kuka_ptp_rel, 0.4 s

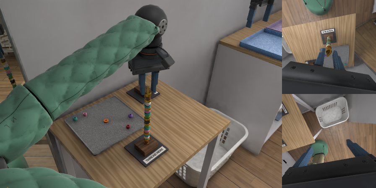R joints -9 123 27 112 -54 91 -147, 594 -441 363, 0 0 -100, 0 -100 0, 110. L joints 107 47 -79 123 113 -103 -118, 576 143 279, 0 1 -100, 30 95 0, 25. Torso joints 477. Base. Camera 106 528 712, 64 -49 -60, -60 -80 1

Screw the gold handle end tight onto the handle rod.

R: PTP_REL {A1 -0.12, A2 -0.10, A3 -0.11, A4 0.19, A5 -0.18, A6 -0.22, A7 0.08}
L: PTP_REL {A1 4.12, A2 0.48, A3 -5.15, A4 0.19, A5 0.85, A6 3.32, A7 45.51}
SET_torso({t1 3.0})
